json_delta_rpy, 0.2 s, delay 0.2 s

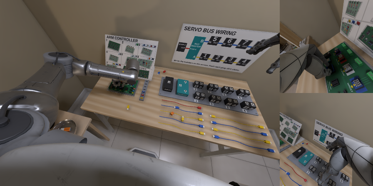R 584 -367 389, -5 29 -95, 99 17 0, 104, tips 9 -10 133, 25 112 135, 6 113 135, -11 113 131. L 572 284 50, 0 2 -100, 6 -100 -2, 4, tips 16 -34 135, 17 -62 136, 7 -47 80, -11 -43 72. Base. Head 14 54. Camera 126 17 647, 56 14 -82, 25 -97 0

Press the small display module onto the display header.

{"left": {"position": {"x": -0.2, "y": -0.4, "z": -5.0}, "grip": 0.00, "thumb": {"thumb_x": -0.6, "thumb_y": 0.4, "thumb_z": -0.9}}}
